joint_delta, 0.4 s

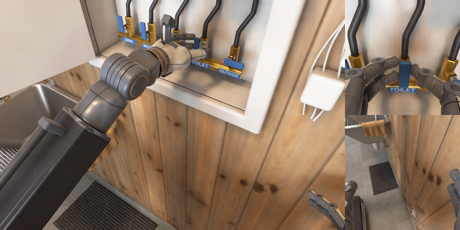R joints 30 106 207 61 -106 6, 646 -275 1084, 29 80 -53, 95 -32 4, 126, tips 0 -75 146, 12 74 147, -12 74 147. L joints -10 119 203 -14 -40 102, 830 74 1296, 98 -1 -19, -1 -100 0, 13, tips 0 18 145, 12 -13 145, -12 -12 145. Torso joints 535. Camera 354 -192 1588, 58 42 -70, 56 -83 -3

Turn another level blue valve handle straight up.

L505499500505498537487t500492498i500500500m500501499
